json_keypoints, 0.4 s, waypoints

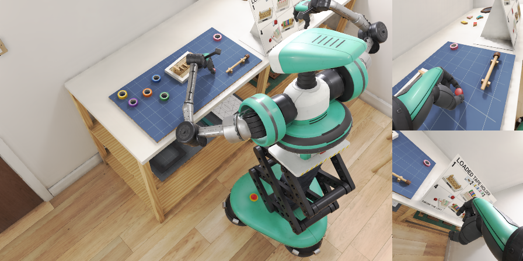R 434 -279 1032, 0 -21 -98, 100 0 1, 28, tips 15 17 125, 15 76 125, 6 44 74, -10 40 66, -21 39 59. L 558 112 836, -22 -35 -91, -90 43 5, 4, tips 15 -33 124, 16 -60 125, 7 -45 63, -10 -43 56, -22 -42 51. Base. Camera -451 776 2105, 49 -27 -83, -51 -86 -2
{"right": {"points": [433.6, -254.1, 1149.7, 410.2, -279.0, 1032.1, 458.1, -279.2, 1032.4], "thumb": [14.9, 17.0, 124.6], "index": [15.1, 76.0, 125.3], "middle": [6.5, 43.8, 73.8], "ring": [-9.8, 40.4, 65.6], "little": [-21.4, 39.0, 59.5]}, "left": {"points": [583.5, 154.7, 945.2, 546.7, 117.4, 836.6, 568.7, 107.0, 835.5], "thumb": [15.3, -32.9, 123.6], "index": [15.8, -59.7, 124.8], "middle": [6.5, -45.0, 63.2], "ring": [-10.2, -43.1, 55.8], "little": [-22.4, -41.9, 50.9]}, "base": [0.0, 0.0, 0.000]}

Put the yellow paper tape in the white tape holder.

{"right": {"points": [433.3, -254.2, 1149.8, 410.0, -279.0, 1032.3, 457.8, -279.2, 1032.6], "thumb": [15.0, 17.0, 124.6], "index": [15.1, 76.0, 125.2], "middle": [6.5, 43.8, 73.2], "ring": [-9.9, 40.4, 65.3], "little": [-20.7, 39.3, 59.4]}, "left": {"points": [583.4, 154.9, 936.0, 549.1, 116.8, 827.0, 567.2, 108.3, 826.2], "thumb": [16.7, -45.0, 119.8], "index": [17.7, -48.3, 120.8], "middle": [6.5, -45.0, 63.6], "ring": [-10.3, -43.3, 55.6], "little": [-22.0, -41.9, 50.8]}, "base": [0.0, -0.2, 0.000]}
